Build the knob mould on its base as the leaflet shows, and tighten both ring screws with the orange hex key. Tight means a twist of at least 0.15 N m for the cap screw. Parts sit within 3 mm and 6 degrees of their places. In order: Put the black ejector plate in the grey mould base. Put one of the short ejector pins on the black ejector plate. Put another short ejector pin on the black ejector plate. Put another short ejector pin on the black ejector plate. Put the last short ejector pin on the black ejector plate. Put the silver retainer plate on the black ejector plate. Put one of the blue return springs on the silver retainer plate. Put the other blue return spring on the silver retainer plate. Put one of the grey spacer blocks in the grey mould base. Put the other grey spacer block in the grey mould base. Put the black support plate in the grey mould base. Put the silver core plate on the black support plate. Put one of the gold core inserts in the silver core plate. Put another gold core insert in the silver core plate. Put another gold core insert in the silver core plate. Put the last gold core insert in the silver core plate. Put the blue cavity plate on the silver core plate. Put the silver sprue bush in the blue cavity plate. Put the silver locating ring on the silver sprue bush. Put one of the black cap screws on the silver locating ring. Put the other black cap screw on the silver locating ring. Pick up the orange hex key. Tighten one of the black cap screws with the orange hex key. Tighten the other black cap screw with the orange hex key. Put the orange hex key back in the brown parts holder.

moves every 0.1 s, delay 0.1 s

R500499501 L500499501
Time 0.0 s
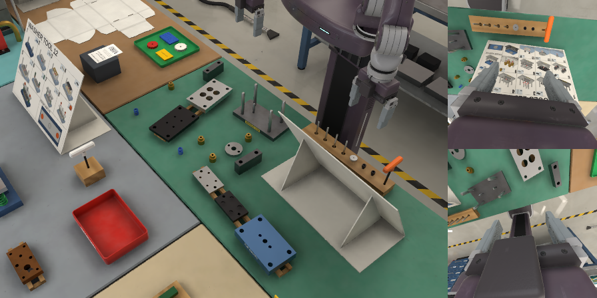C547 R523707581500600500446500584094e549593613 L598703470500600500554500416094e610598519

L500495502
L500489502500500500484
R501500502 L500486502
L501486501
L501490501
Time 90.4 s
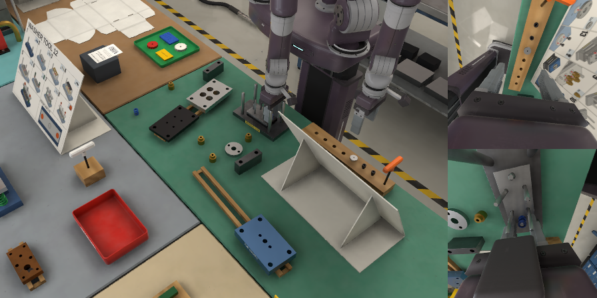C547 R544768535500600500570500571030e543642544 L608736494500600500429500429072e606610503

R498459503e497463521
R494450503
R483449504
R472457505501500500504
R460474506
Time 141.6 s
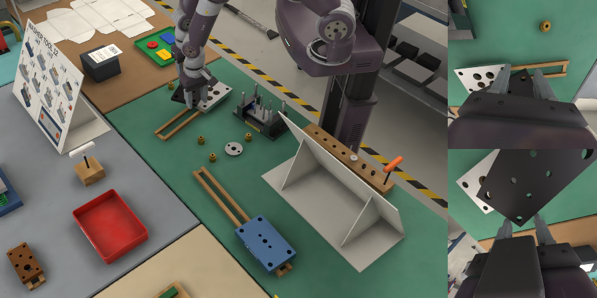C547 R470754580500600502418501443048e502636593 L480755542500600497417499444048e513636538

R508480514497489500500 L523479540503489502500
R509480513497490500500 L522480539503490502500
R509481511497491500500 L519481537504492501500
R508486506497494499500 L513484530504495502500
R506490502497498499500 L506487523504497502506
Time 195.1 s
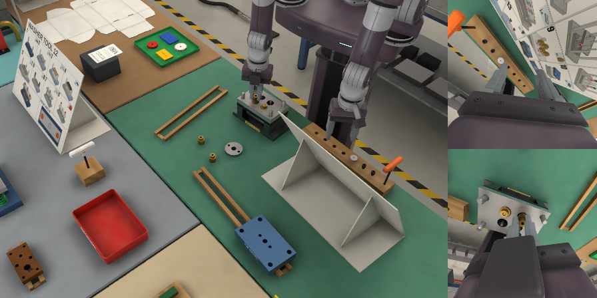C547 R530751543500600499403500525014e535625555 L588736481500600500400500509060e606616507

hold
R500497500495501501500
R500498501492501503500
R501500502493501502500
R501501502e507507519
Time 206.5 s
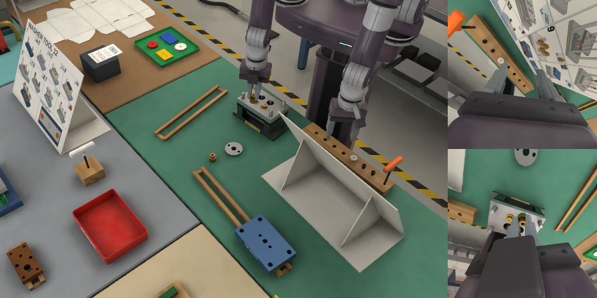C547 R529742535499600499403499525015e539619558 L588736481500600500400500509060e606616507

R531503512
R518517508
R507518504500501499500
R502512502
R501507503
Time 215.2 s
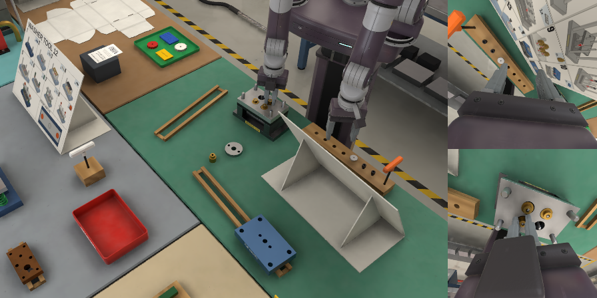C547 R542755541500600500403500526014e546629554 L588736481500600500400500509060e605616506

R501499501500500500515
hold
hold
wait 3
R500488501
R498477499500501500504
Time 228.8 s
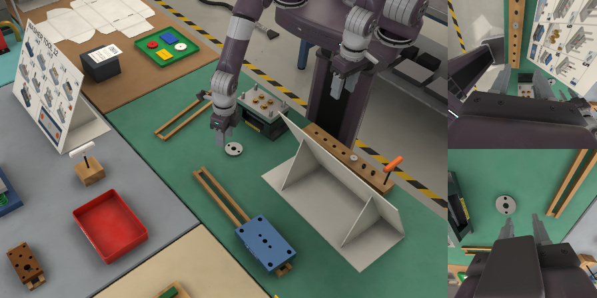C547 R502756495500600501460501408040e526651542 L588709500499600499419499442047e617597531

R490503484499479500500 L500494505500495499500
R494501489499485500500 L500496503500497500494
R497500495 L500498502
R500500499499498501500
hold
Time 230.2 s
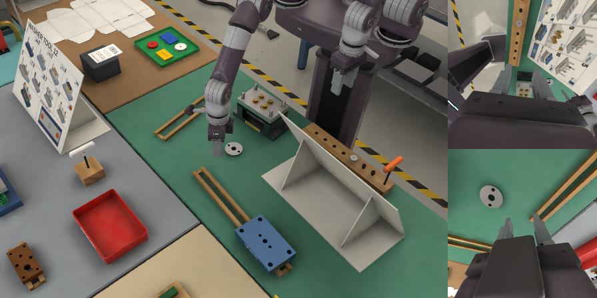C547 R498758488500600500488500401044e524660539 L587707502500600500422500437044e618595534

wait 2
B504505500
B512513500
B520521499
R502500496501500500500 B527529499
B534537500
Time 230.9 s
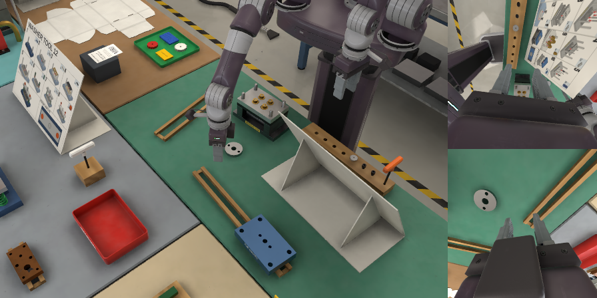C547 R500758478500600499488499401044e526660528 L589707491500600499422500437044e621596522

R501500498 B539542500
B542545499
B543547499
B543547499
B542545499
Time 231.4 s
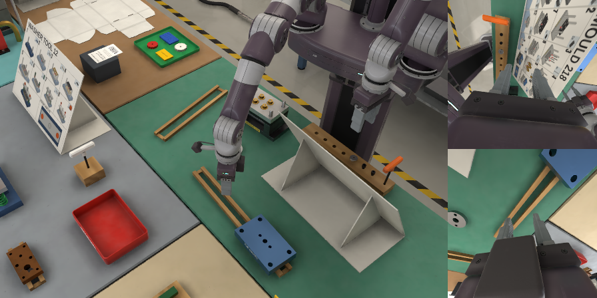C547 R506758448500600500488500401044e531660502 L595707461500600500422500437044e626596496

B539542499
B534537499
B528530500
B520522500
B512513500
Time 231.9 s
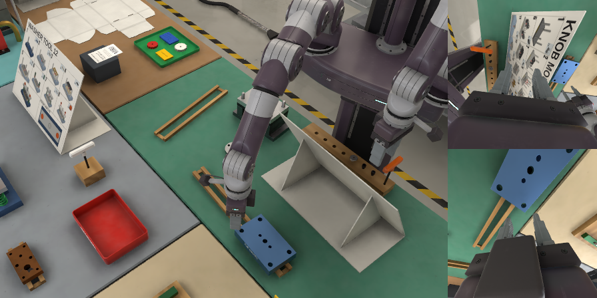C547 R511758420500600501488500401044e538659471 L601707433500600500422500438044e632595466

hold
hold
hold
hold
hold
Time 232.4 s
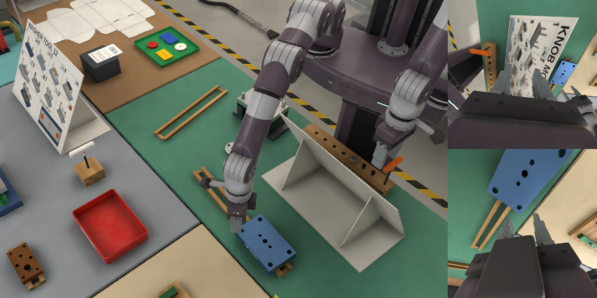C547 R511758420500600500488500401044e538660470 L601707433500600500422500438044e633595464

hold
hold
hold
hold
hold
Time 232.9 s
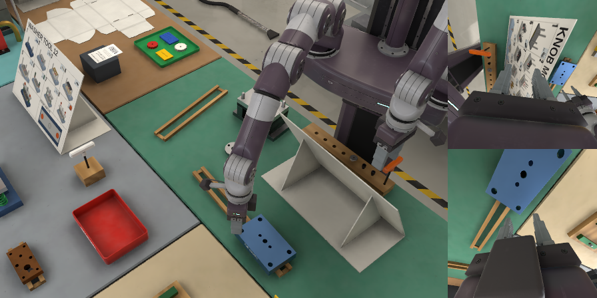C547 R511758419500600500488500401044e538660469 L601707432500600500422500438044e632595464

hold
hold
R500500501 L491497495500497500500e491498492
R500501502 L480493489500494500500
R499503503 L469492482500492500500
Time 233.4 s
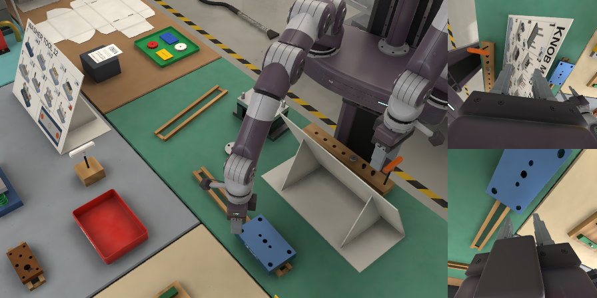C547 R511758419500600500488500401044e538660469 L598706430500600500424500435044e631595463

R499505505 L461493476500489500500
R499504504 L457499475500487500500
R500504504 L458509476499485501500
R501504504 L464522480499485501500
R501503503 L470533484499486501500
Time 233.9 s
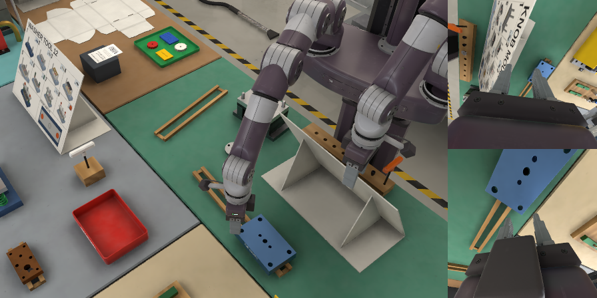C547 R511761421500600500488500401044e537661470 L576709416501600500443501418044e614605450

R501503502 L474542488499487501500
R500503501 L477545491500488501500
R500502501 L479546493499488501500
R501501501 L479547494499488501500
R501501501 L480547492499488502500
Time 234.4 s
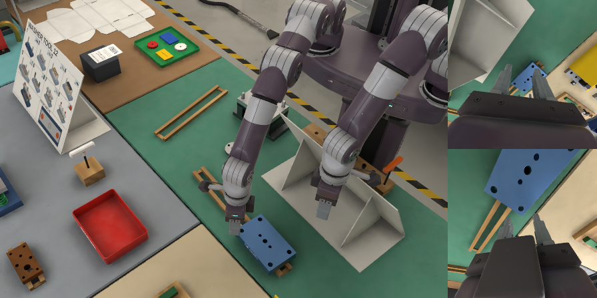C547 R510763421500600500488500401044e537662470 L564731411501600500461501408044e602620442

L480546491499488502500
R501500501 L479546492499488501500
R502500502 L479545493499488501500
L484539495499490501500
L491530496499493501500
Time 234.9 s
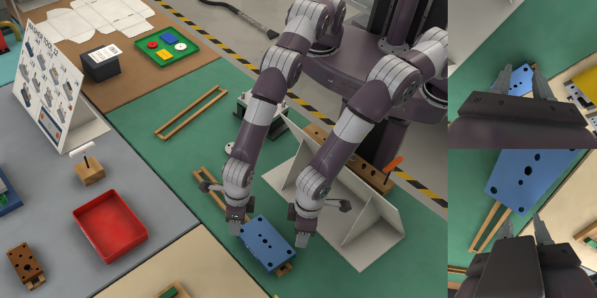C547 R511763422500600500488500401044e537663470 L552756406501600501483501401044e591645436

R501500502 L497520498
L500511499499499502500
R501500501 L501506500
L502504500
hold
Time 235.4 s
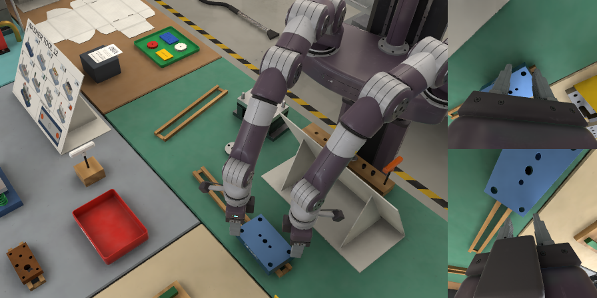C547 R511764422500600500488500401044e537663470 L551764405500600500487500401044e589656435

hold
hold
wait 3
R500501500 L502501500
R499504499 L503504499500499500500
R500506498 L503506499
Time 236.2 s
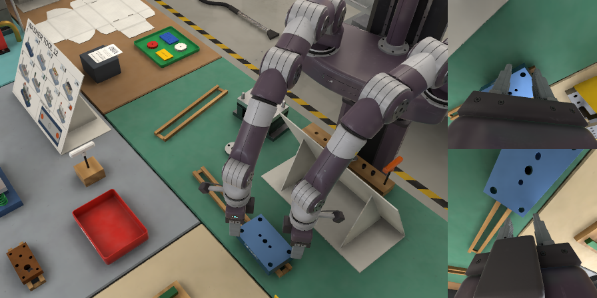C547 R510765422500600500488500401044e537664470 L551765405500600500488500401044e589656434

R501509498 L502507499
R501513499 L501512500
R501516501 L500515500500500500500
R501514501 L501514501
R501510501 L500510502
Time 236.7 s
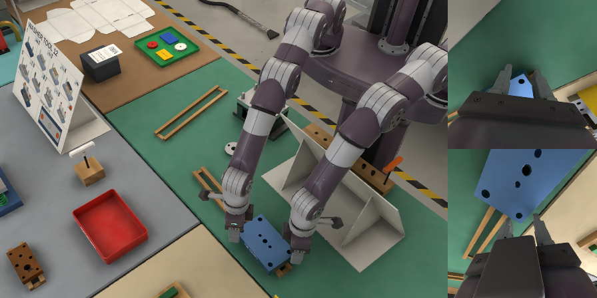C547 R510772421500600500488500401044e537672469 L551772404500600500488500401044e589664434

R501505501 L500505502
R501502502 L501502501
R501501502
hold
R503499500 L499499501
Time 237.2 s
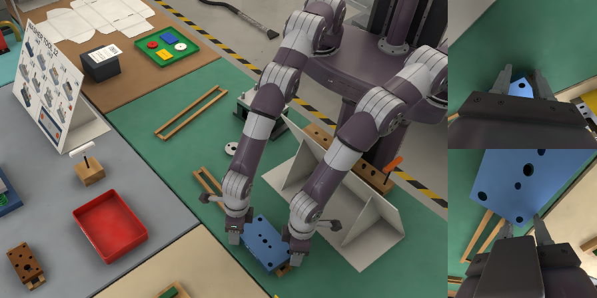C547 R510774421500600500488500401044e537674469 L551774404500600500488500401044e589665434

R506498500 L496499502
R507498500 L496499503
R506498500 L497499503
R507498499 L495499503
R507498497 L494500504
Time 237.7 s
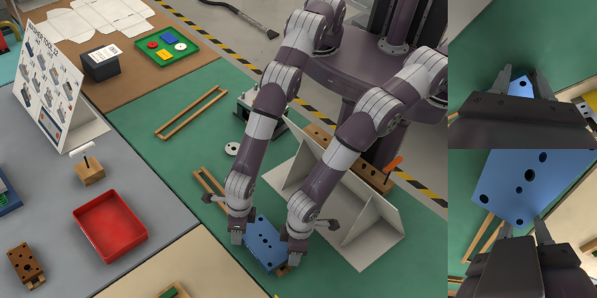C547 R512774421500600500488500401046e538673469 L550774404500600500489500401046e588666434

hold
R506498496499501500500
hold
hold
R505490495 L496490505
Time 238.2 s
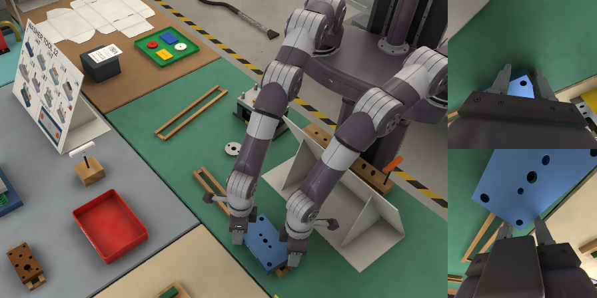C547 R512774421499600501490501401047e538673469 L550774404501600499490499400047e588667434

R505480495 L496478505
R504465495 L494464504
R505455497 L495455506
R505450496 L495451507
R506450495 L495451506
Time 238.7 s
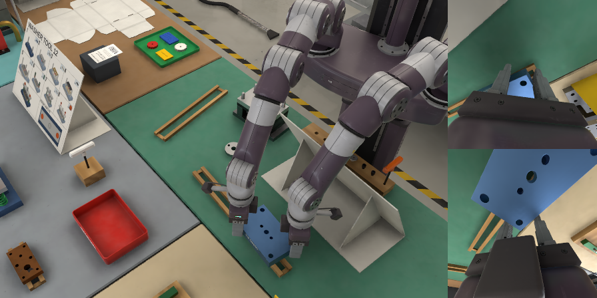C547 R512758421499600501490500400047e539657470 L550758405501600499490499400047e589651436

R505449494500502499506 L494451505501503501507
R504449494 L494451505
R505451493499503499500 L494453505
R506456494 L495457504
R507464495 L495466505
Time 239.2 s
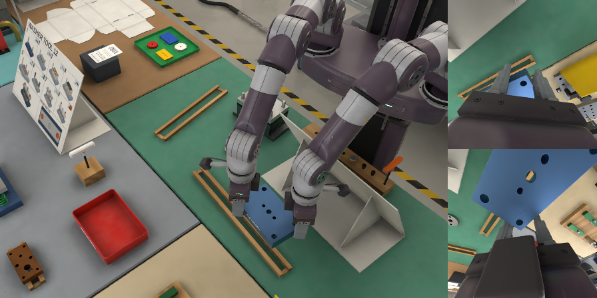C547 R512736421499600501490501400046e540643472 L550736405502600500490500400047e592637438

R507474495 L495476505
R507485494 L494486505
R506492494 L494493505501502502500
hold
L495496506500503502500
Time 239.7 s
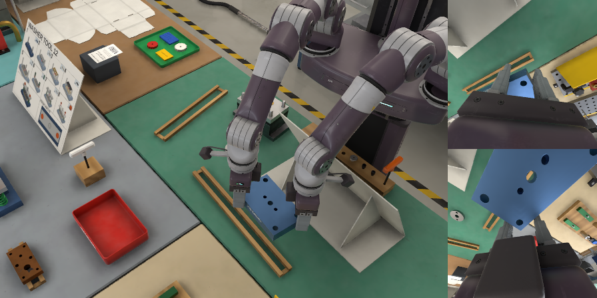C547 R512729421499600502490502400046e541637474 L549729404501600501491501400048e594631439

hold
hold
hold
B499499500
B498497500
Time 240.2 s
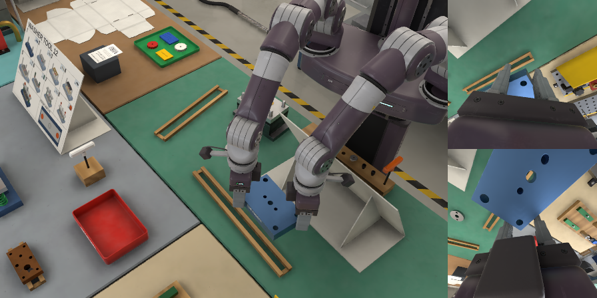C547 R512729421499600502490502400046e541637474 L549729404501600500491501400048e594631439

B498496500
B497495500
B496495500
B496494500
B495493500
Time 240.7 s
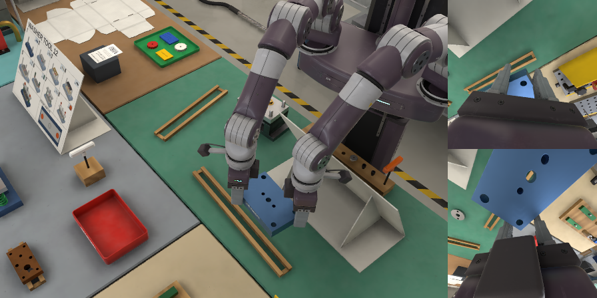C547 R511729424499600502490502400046e540637477 L548729408501600500491500400048e593631442

B495493500
B495492500
B494492500
B494491501
B494491501
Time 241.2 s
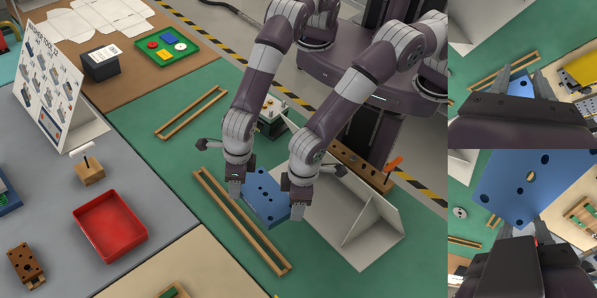C547 R509729428499600502490502400046e539637481 L547729412501600500491501400048e592631446

B494491500
B494492500
B494492500
B495492500
B495492500
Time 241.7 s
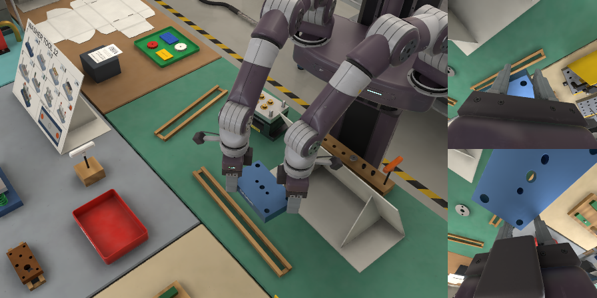C547 R507729433499600502490502400046e537637486 L545729417501600500491501400048e590631452

B495493500
B496494500
B496495500
B497495500
B498496500
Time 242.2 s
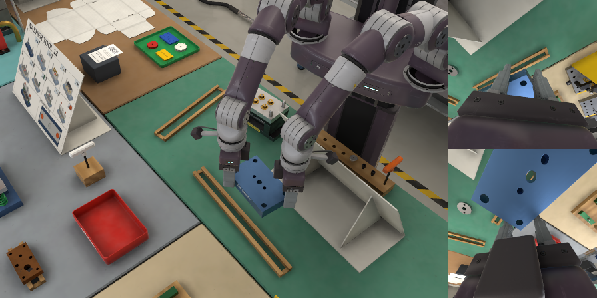C547 R506729437499600502490502400046e535637490 L544729421501600500491501400048e589631456

B498498500
B498499500
hold
B500499500
B499498500
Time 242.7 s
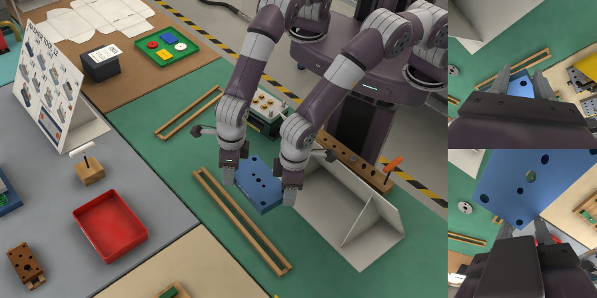C547 R506729439499600502490502400046e535637492 L543729422501600500491500400048e588631457

B498497500
B498497500
B497496501
B496494501
B496493500
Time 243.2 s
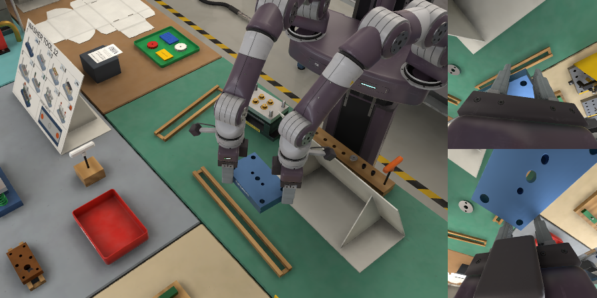C547 R505729440499600502490502400046e534637493 L543729424501600500491501400048e588631459

B496493500
B495493500
B494492500
B494492500
B494492500
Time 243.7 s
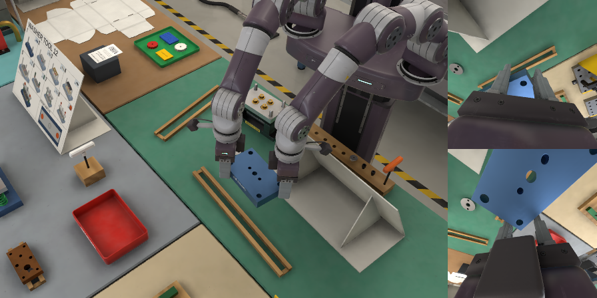C547 R503729445499600502490502400046e532637499 L541729429501600500491501400048e586631464

B494491500
B494491500
B494491500
B494492500
B495492501
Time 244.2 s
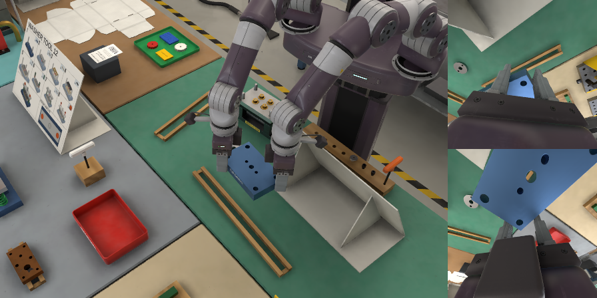C547 R501729450499600502490502400046e531637503 L539729434501600500491501400048e584631469

B495493500
B496493500
B496494500
B496495500
B497496500
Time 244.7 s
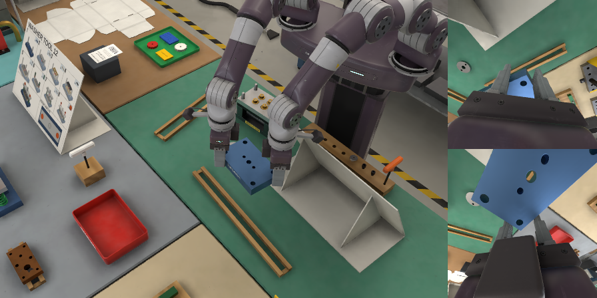C547 R500729454499600502491502400046e529637507 L537729438501600500491501400048e582631473

B498497500
B498498500
hold
R507495495 B500499500
hold
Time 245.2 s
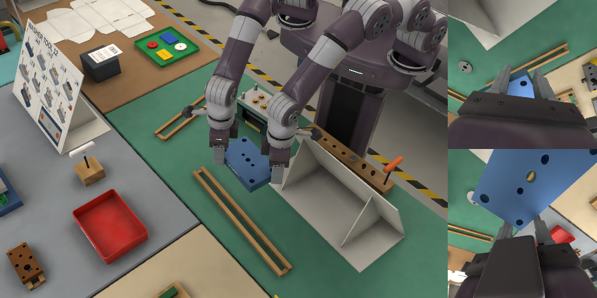C547 R500729456499600502491502400046e529637509 L537729440501600500491500400048e582631475

B499498500
B498497500
B497496500
B497495500
B496494501
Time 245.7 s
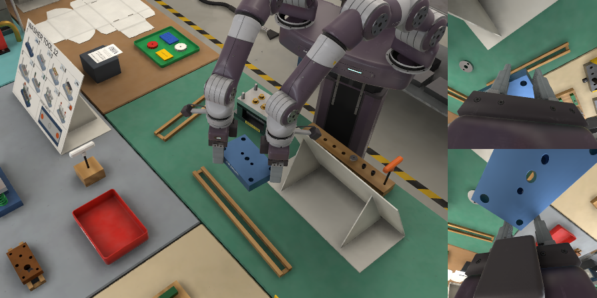C547 R499729458499600502491502400046e528637511 L536729442501600500491500400048e581631477

B495494501
B495493500
B495492500
B495492500
B494492500
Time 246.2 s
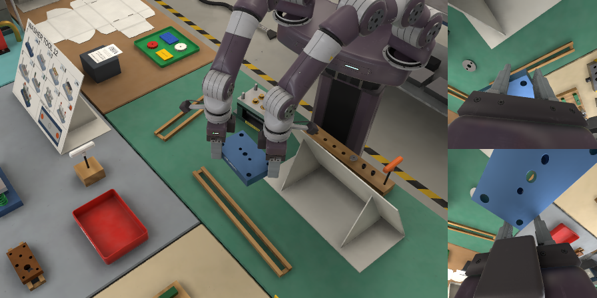C547 R498729462499600502491502400046e526637515 L535729445501600500491501400048e580631480

B494491500
B494491500
B494491500
B494492500
B494492500
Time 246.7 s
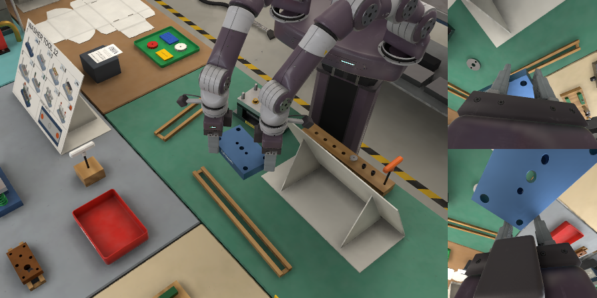C547 R495729467499600502491502400046e525637520 L533729451501600500491500400048e578631485

B495492500
B495493501
B495494501
B496494500
B497494500
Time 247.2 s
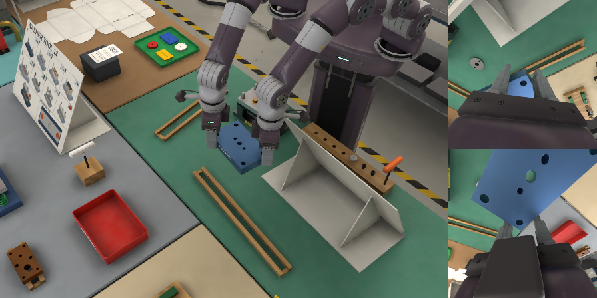C547 R494729471499600502491502400046e523637524 L532729455501600500491500400048e577631490

B497496500
B498497500
B499498500
B499498500
hold
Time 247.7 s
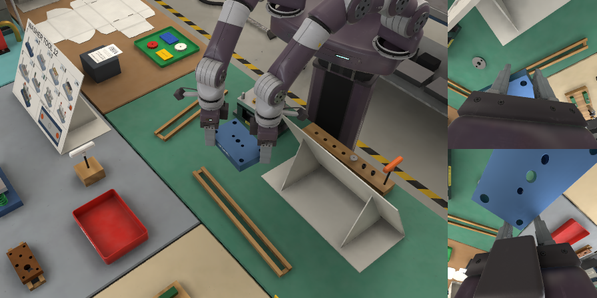C547 R493729474499600502491502400046e522637527 L531729457501600500491501400048e575631493

B499499500
B498498500
B497496500
B497495500
B496494500
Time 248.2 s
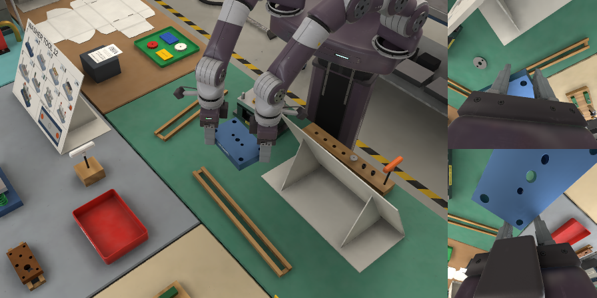C547 R493729475498600502491502400046e522637528 L530729459501600500491501400048e575631494

B495493500
B495492500
B495492500
B494492500
B494492500
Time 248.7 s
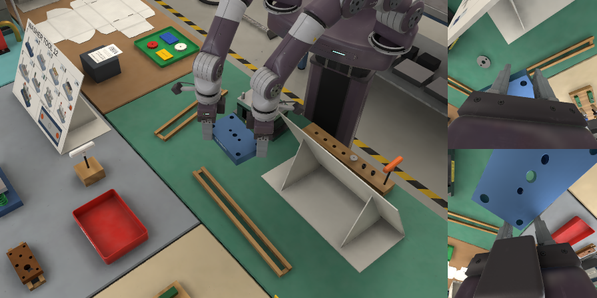C547 R491729480499600502491502400046e520637534 L528729464501600500491501400048e573631499

B495492501
B495492501
B495493500
B495494500
B496494500
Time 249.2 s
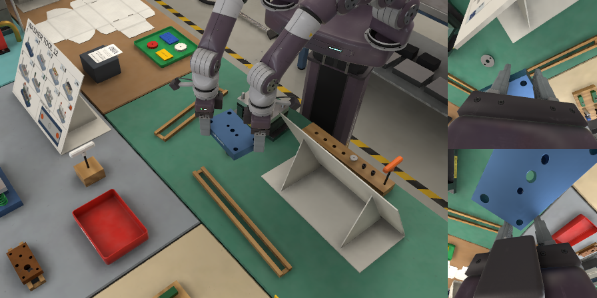C547 R489729485499600502491502400046e518637538 L527729468501600500492500400048e572631504

B497495500
hold
B499499500
hold
B499499500
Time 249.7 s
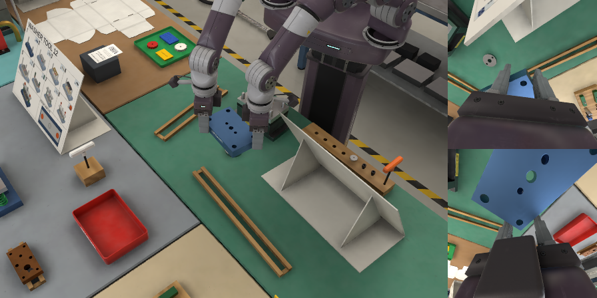C547 R489729486499600502491502400046e517637540 L526729470501600500492501400048e571631505

B499498500
B498497500
B497496500
B497495500
B496494500
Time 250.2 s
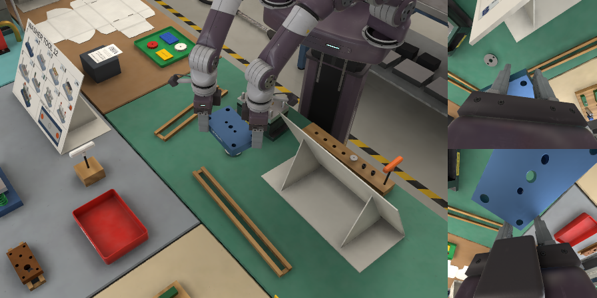C547 R488729488499600502491502400046e517637541 L526729472501600500492501400048e570631507

B495493500
B495493500
L495496506 B495493500
B495492500
B494491500
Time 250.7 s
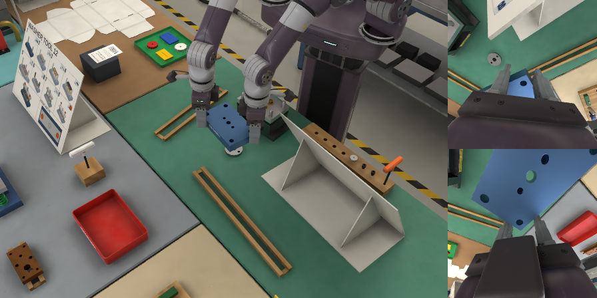C547 R486729493499600502491502400046e515637546 L524729476501600500492500400048e568631512

B494491500
B494491501
B494492501
B494492500
B495492500
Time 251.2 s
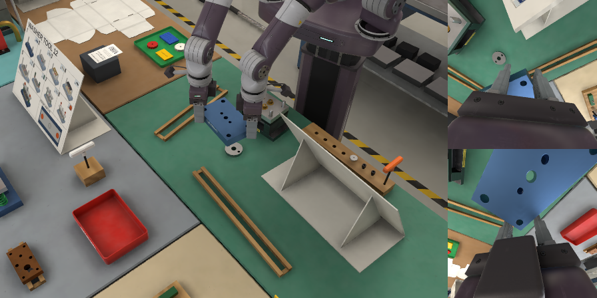C547 R485729497499600502491502400046e514637550 L522729481501600500492500400048e567631516

B495492500
B495493500
B495494500
B496494500
B497495500
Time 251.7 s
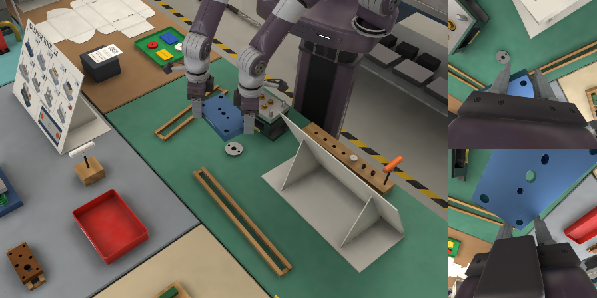C547 R483729502499600502491502400046e512637555 L521729486501600500492500400048e565631520

B498496500
B498497500
hold
hold
B499499500
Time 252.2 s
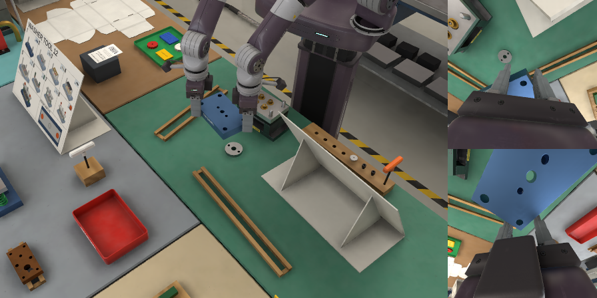C547 R482729504499600502491501400046e511637557 L520729487501600500492500400048e564631523

B498498500
B498497500
B497495500
B496494500
B495493500
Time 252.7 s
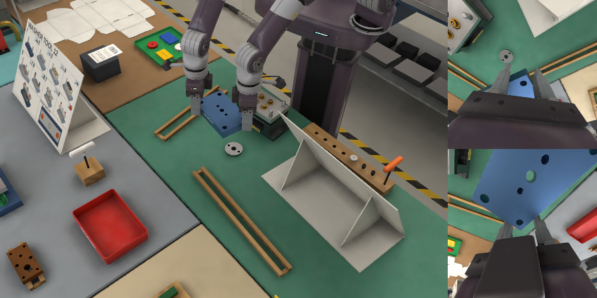C547 R482729506499600502491502400046e510637559 L519729490501600500492501400048e564631525

B495492500
B494491501
B494492501
B495492500
B495492500
